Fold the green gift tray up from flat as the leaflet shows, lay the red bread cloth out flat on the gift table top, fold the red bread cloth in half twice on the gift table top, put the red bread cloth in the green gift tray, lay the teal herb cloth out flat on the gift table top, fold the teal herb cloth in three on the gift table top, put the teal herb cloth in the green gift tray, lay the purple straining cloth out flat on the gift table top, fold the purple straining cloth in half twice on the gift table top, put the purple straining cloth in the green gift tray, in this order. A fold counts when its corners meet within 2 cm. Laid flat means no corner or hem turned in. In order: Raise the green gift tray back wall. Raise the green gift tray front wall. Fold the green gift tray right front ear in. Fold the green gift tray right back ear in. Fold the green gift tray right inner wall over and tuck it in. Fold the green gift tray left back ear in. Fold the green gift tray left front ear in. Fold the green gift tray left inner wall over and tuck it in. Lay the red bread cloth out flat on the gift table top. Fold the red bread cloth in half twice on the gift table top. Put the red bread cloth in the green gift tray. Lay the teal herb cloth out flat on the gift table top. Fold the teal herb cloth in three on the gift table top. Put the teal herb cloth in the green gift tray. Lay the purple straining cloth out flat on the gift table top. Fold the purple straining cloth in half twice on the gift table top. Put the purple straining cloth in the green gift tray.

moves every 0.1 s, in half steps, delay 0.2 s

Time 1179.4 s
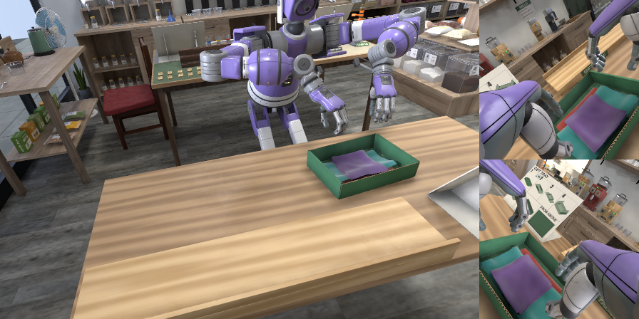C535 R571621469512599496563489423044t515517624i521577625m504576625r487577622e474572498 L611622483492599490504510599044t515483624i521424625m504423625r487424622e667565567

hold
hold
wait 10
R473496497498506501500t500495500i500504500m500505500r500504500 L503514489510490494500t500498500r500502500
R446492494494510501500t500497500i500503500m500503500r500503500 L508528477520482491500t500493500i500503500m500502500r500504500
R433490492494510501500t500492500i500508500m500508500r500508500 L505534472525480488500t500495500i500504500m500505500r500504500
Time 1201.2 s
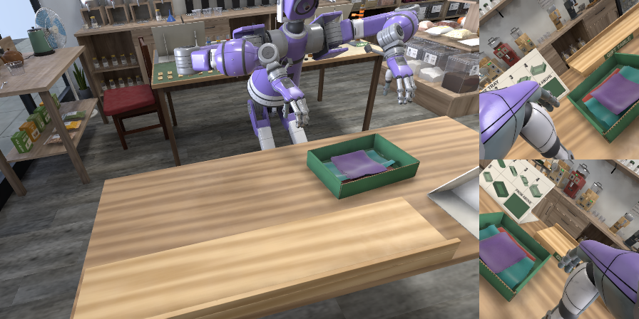C535 R537613472506599491548489413084t515497625i521596625m504596625r488597622e450571515 L634613504501599489488511599093t515508624i521400626m504399625r487398622e675565594

Ri500505499
R502500499
hold
hold
hold
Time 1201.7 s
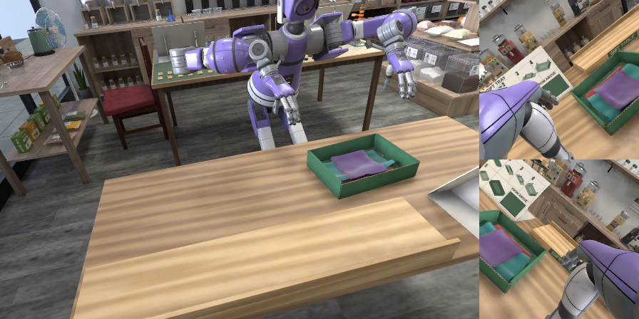C535 R531611473506599491548489413096t515488623i522606624m504606625r488607622e444573521 L636611508502599490485510598096t515512623i521394624m504394625r487393622e675568599

hold
hold
hold
hold
hold
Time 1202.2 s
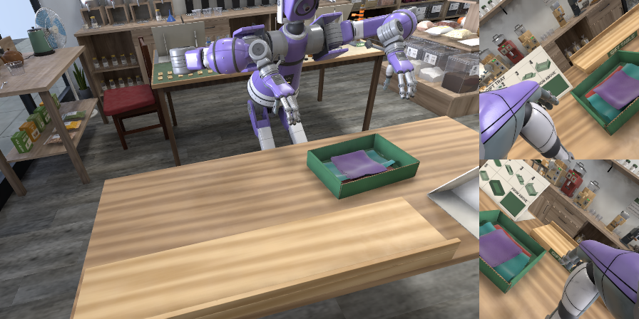C535 R531611473505599491547489413096t515488623i522606624m504606625r488607622e445573521 L636611508502599490485510598096t515512623i521394624m504394625r487393622e675568599

hold
hold
hold
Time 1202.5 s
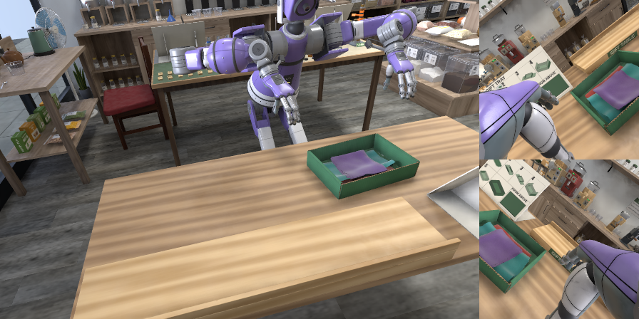C535 R531611473505599491547489413096t515488623i522606624m504606625r488607622e445573521 L636611508502599490485510598096t515512623i521394624m504394625r487393622e675568599

hold
hold
hold
hold
hold
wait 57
done
